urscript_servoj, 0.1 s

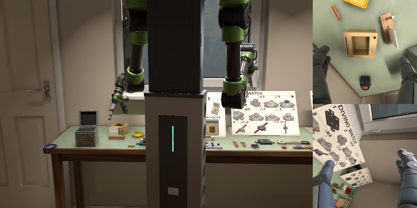R joints 11 0 135 0 -106 0, 563 -315 411, 91 -18 -36, 35 -7 93, 126, tips 0 -75 146, 12 74 147, -12 74 147. L joints 31 22 70 -32 -115 -55, 467 516 133, 3 4 -100, -96 29 -2, 126, tips 0 80 143, 12 -78 144, -12 -79 144. Torso joints 728. Base. Camera -1446 -292 656, 94 27 -21, 27 -96 -2
servoj([0.1937, -0.0042, 2.3542, 0.0011, -1.8457, 0.0060]) # right
rq_move(0) # right
set_thumb([0.000, -0.075, 0.146]) # right
set_index([0.012, 0.074, 0.147]) # right
set_middle([-0.012, 0.074, 0.147]) # right
servoj([0.5386, 0.3808, 1.2219, -0.5661, -1.9995, -0.9516]) # left
rq_move(0) # left
set_thumb([0.000, 0.080, 0.143]) # left
set_index([0.012, -0.078, 0.144]) # left
set_middle([-0.012, -0.079, 0.144]) # left
set_torso([0.728])
set_base([0.000, 0.000, 0.0000])

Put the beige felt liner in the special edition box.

servoj([0.1944, -0.0049, 2.3551, 0.0019, -1.8456, 0.0059]) # right
servoj([0.5393, 0.4345, 1.1373, -0.5274, -2.0097, -0.8916]) # left
set_thumb([0.000, 0.081, 0.143]) # left
set_middle([-0.012, -0.078, 0.144]) # left
set_base([0.000, 0.000, -0.0002])
